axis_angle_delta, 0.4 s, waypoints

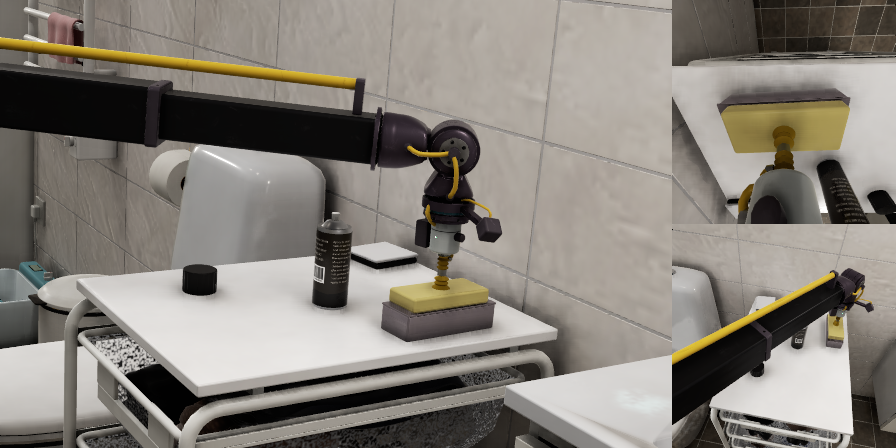R 635 817 802, 0 0 -100, 22 -98 0, 0. Camera 1779 -76 1245, -82 52 -24, 52 85 7

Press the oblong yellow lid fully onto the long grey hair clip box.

position: 0.0 0.0 -1.9; rotation: -0.80 0.60 0.04 0.3
